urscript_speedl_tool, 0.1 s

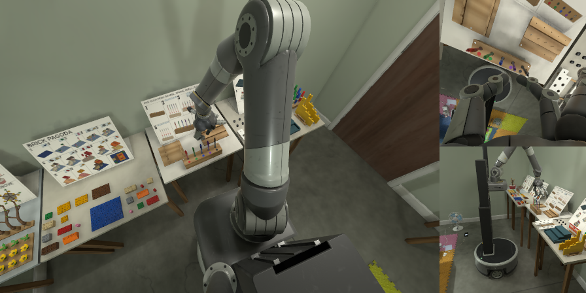R -77 734 536, -4 99 10, 66 -5 75, 14, tips 0 -20 176, 30 124 157, 0 18 178, -30 125 157. Base. Head -20 58. Camera 1747, 0 85 53, 100 0 0

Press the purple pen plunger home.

speedl(in_tool([0.020, -0.025, -0.048, 0.11, 0.06, 0.40]), a=5)
rq_move(231)
set_thumb([0.000, 0.000, 0.000])
set_index([0.000, 0.000, 0.000])
set_middle([0.000, 0.000, 0.000])
set_ring([0.000, 0.000, 0.000])
set_base([0.000, 0.000, 0.00])
set_head([0.00, 0.00])
